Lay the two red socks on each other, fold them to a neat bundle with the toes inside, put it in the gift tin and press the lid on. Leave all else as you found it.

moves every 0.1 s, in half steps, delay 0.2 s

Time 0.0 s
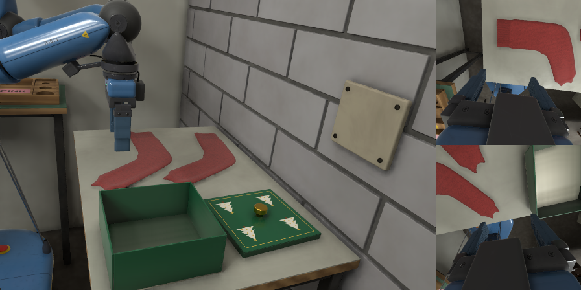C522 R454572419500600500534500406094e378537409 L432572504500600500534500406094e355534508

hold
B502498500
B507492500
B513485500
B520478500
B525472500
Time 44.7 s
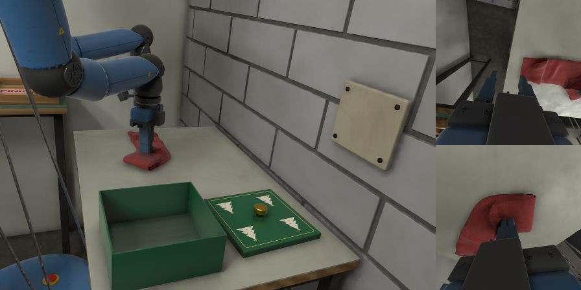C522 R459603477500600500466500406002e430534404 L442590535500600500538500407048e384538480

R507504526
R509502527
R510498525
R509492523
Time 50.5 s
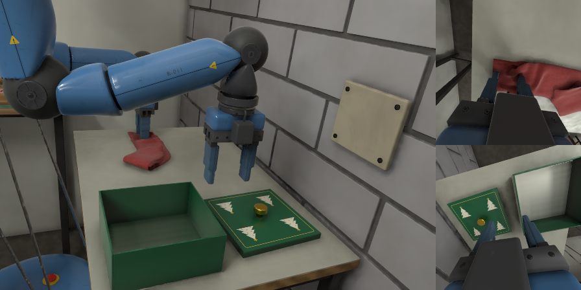C522 R510575394500600499406500466060e434537381 L448608517503600496544495410042e380538478

hold
L499506497500498500494
L501506496
L502506494498500499490
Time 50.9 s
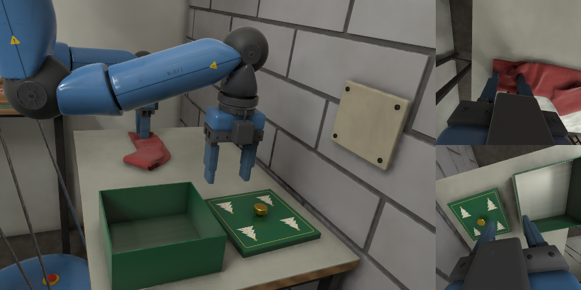C522 R510575394500600499406500466060e434537381 L448608517503600496544495410042e380538478

L503506493498500499490
L501506492499500502492
R500500500 L501504492
L501506492500500500493
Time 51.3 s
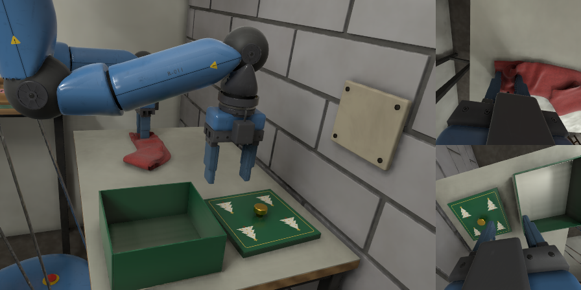C522 R510575394500600499406500466060e434537381 L449608516503600495544495411025e380538478

L503506493
L503506493500500500494
L501506492
L500506494499500502495
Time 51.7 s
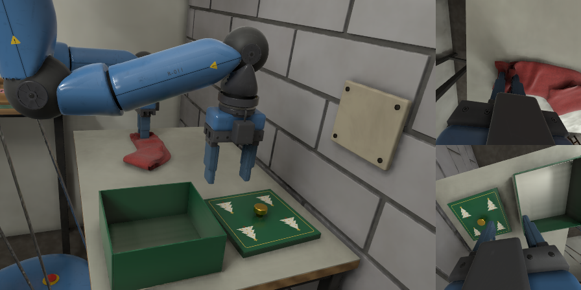C522 R510575394500600499406500466060e434537381 L450608515503600496544495411013e379538478

L503506493
L503506493
hold
hold
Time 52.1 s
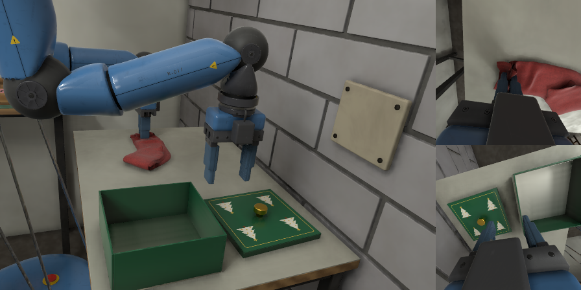C522 R510575394500600499406500466060e434537381 L450608514502600496544495411009e380538478

hold
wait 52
L500496494502502501500
L502484490504502501500
L502478488505502504500
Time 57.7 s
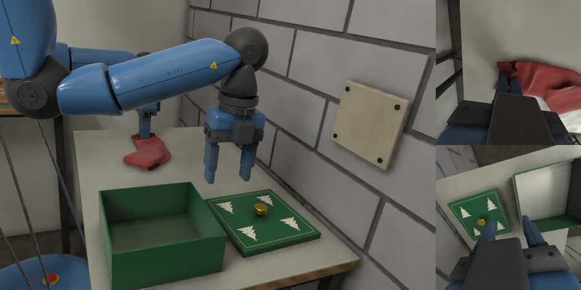C522 R510575394500600499406500466060e434537381 L450607513502600496544496410009e379538478

L503474486507504505500
L506472485511504506500
L507472481512504507500
L508472479513506505500
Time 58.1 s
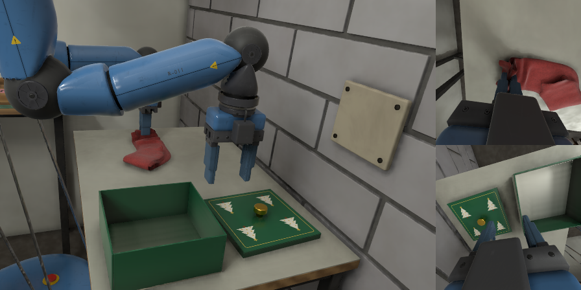C522 R510575394500600499406500466060e434537381 L451602510499600502542502409009e378538478

L508474479513506505500
L506478479515506506500
L507482477515504506500
L507484477514504508500
